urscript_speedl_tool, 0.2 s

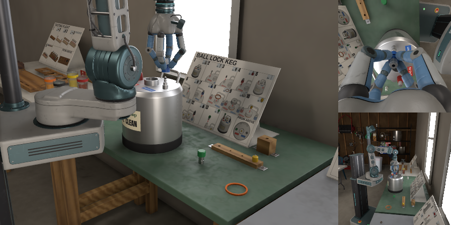R -12 253 1168, 0 100 0, -96 0 27, 17, tips 0 -20 156, 17 0 157, 0 16 157, -19 0 157. Base. Camera 554, 0 34 94, 100 -1 0

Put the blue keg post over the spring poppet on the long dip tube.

speedl(in_tool([0.001, -0.001, 0.000, 0.00, 0.00, 0.00]), a=5)
rq_move(251)
set_thumb([0.000, 0.000, 0.000])
set_index([0.000, 0.000, 0.000])
set_middle([0.000, 0.000, -0.005])
set_ring([0.000, 0.000, 0.000])
set_base([0.000, 0.000, 0.00])
